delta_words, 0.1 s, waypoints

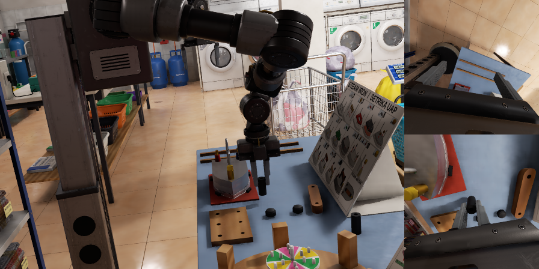R 103 514 1231, 0 100 0, 100 0 0, 20. L -32 254 1805, 0 100 0, 99 0 17, 110. Base. Camera 582, -3 28 96, 99 12 0

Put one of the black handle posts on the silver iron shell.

R left 7 up 54 away 7 tipaway 0 close 5 L left 1 tipaway 0 B500500500
